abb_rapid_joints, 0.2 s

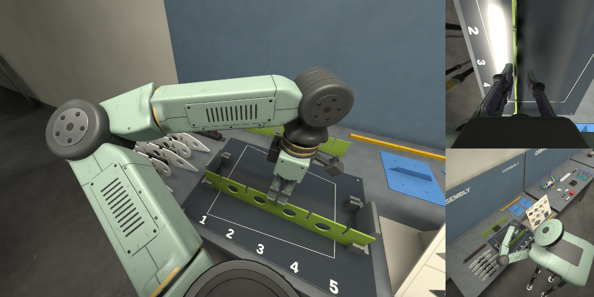R joints -64 109 58 135 54 97 23, 497 -52 95, 0 0 -100, 98 -20 0, 26. Torso joints 572. Base. Head 15 43. Camera 236 22 457, 70 19 -69, 26 -97 0
MoveAbsJ [-64.4,109.1,58.2,134.8,53.9,97.2,23.1], vmax, fine, tool0;
g_MoveTo 26.0;
Set_torso [572.4];
Set_base [0.0,0.0,0.0];
Set_head [15.2,43.3];

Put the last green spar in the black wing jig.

MoveAbsJ [-60.4,110.2,61.5,126.7,56.3,99.1,27.2], vmax, fine, tool0;
Set_base [-0.2,0.0,0.0];
